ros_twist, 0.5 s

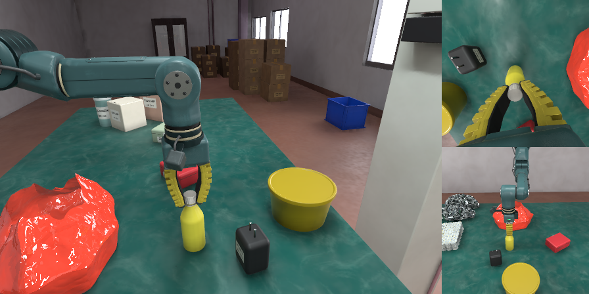R 299 -83 117, 0 0 -100, -100 -6 0, 18. Camera 290 -516 426, 15 90 -42, 98 -18 -3

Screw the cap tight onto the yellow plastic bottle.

twist: {linear: {x: 0.003, y: -0.002, z: 0.004}, angular: {x: 0.00, y: 0.00, z: -0.01}}
gripper: {position: 0.040}
